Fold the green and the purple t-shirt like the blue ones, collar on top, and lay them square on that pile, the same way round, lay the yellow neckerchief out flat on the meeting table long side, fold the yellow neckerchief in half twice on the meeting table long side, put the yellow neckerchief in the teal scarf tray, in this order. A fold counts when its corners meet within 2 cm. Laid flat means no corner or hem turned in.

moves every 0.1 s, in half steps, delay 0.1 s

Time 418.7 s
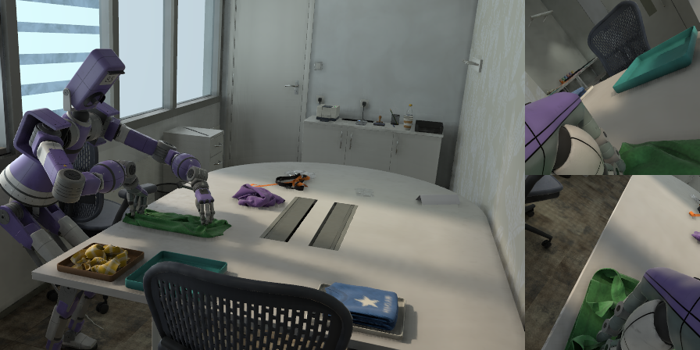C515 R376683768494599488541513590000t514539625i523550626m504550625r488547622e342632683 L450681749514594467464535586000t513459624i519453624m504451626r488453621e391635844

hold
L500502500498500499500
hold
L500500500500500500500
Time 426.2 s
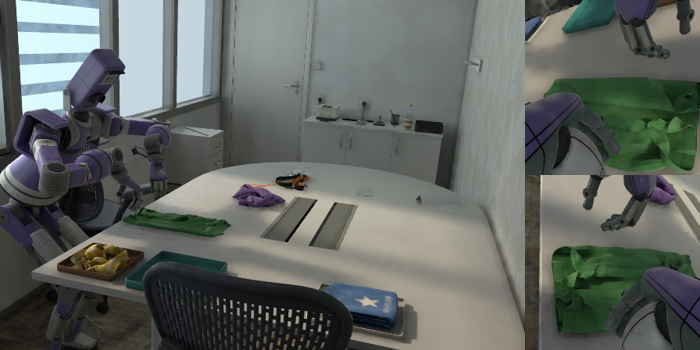C515 R372671753484598488580520556031t515524624i521569625m504569625r487570622e334624675 L391669798491599514449484584030t515475625i521431625m504430625r488430621e378616887

R492530546502510497500 L457532482500492500500
R495524535501508498500 L467526484
R497512518 L481514492500498500500
R498504506
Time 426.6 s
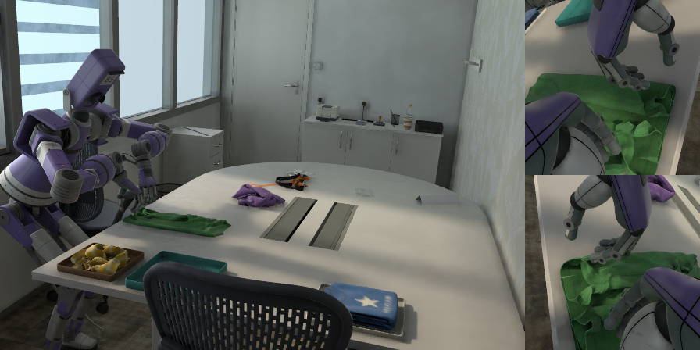C515 R370678764485598491585518549031t515524624i521569625m504569625r487570622e341632682 L379677794490598514444482581030t515475625i521431625m504430625r488430621e380623883

hold
L501500498
hold
hold
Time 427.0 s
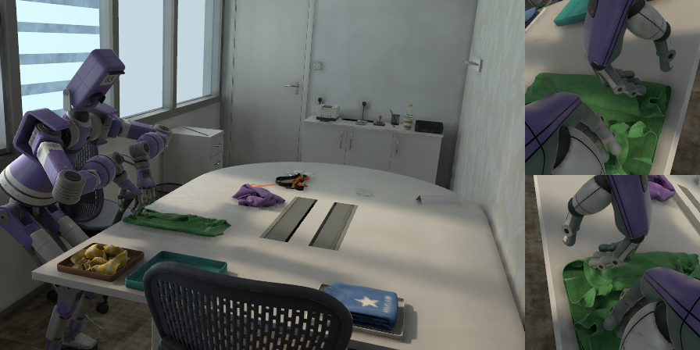C515 R370678765485598491586518549031t515524624i521569625m504569625r487570622e342632683 L378678794490598514443483580030t515475625i521431625m504430625r488430621e380623882

R500506500502500497500 L501506498498500499500
R500512500503500495500 L500512497495500497500
R502516501505500493500 L501518496493500495500e493506507
R502520501504500491500 L500524493492500494500
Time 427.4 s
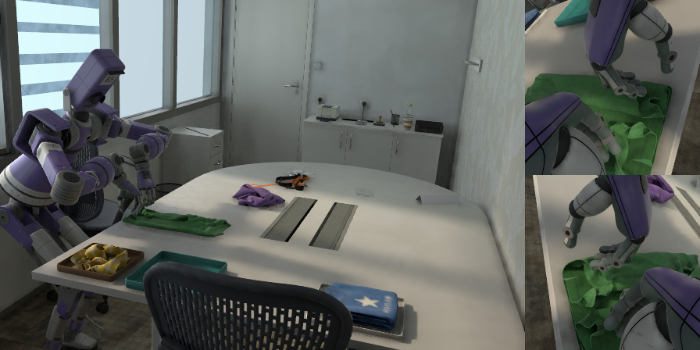C515 R370679765487599492586515549031t515524624i521569625m504569625r487570622e340633682 L378679793491599513443485581030t515475625i521431625m504430625r488430621e379624883

R501524498504500491500 L502526494492500494500
R501524498506500492500 L500526497490500493500
R501524498507500490500 L500524500490500493500
R498524499505500489500 L499524502490500493500
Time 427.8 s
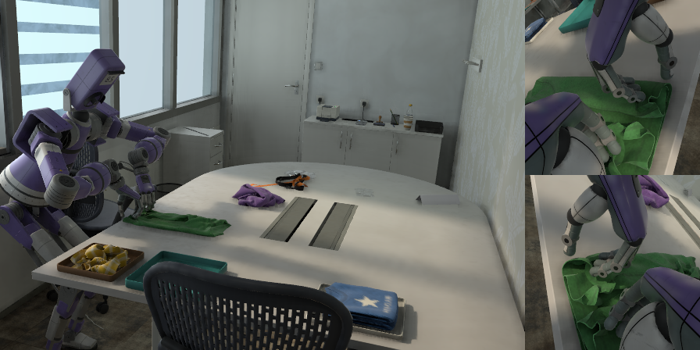C515 R371684765493600496587508549031t515524624i521569625m504569625r487570622e335636681 L379685792496600506442492581030t515475625i521431625m504430625r488430621e377628884

R498520499504500491500 L497520500492500494500
R498516499503500495500 L497514500495500497500
Ri500501500 L499510502
R498506499500500500500 L499508502500500500500
